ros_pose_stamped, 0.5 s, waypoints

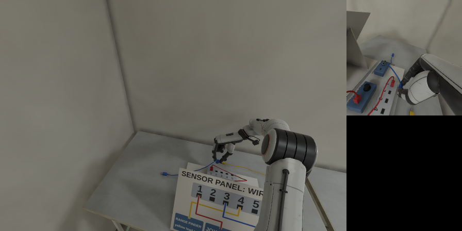R 623 46 106, -33 14 -93, 14 99 10, 2, tips 22 49 176, 23 81 178, 9 64 89, -14 61 80, -31 59 72. Base. Camera 28 177 815, 79 19 -58, 24 -97 0
pose: {position: {x: 0.6226, y: 0.0465, z: 0.1061}, orientation: {x: -0.059, y: -0.982, z: -0.060, w: 0.171}}
gripper: {position: 0.0020}
thumb: {thumb_x: 0.0218, thumb_y: 0.0494, thumb_z: 0.1764}
index: {index_x: 0.0226, index_y: 0.0810, index_z: 0.1780}
middle: {middle_x: 0.0095, middle_y: 0.0642, middle_z: 0.0890}
ring: {ring_x: -0.0142, ring_y: 0.0611, ring_z: 0.0795}
little: {little_x: -0.0311, little_y: 0.0593, little_z: 0.0721}
base: {forward: 0.0000, left: 0.0000, turn_left: 0.000}

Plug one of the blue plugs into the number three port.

pose: {position: {x: 0.5921, y: 0.0161, z: 0.0961}, orientation: {x: -0.025, y: -0.960, z: -0.007, w: 0.279}}
gripper: {position: 0.0000}
thumb: {thumb_x: 0.0236, thumb_y: 0.0636, thumb_z: 0.1722}
index: {index_x: 0.0247, index_y: 0.0673, index_z: 0.1731}
middle: {middle_x: 0.0094, middle_y: 0.0642, middle_z: 0.0889}
ring: {ring_x: -0.0144, ring_y: 0.0614, ring_z: 0.0792}
little: {little_x: -0.0304, little_y: 0.0593, little_z: 0.0722}
base: {forward: 0.0002, left: 0.0001, turn_left: 0.000}
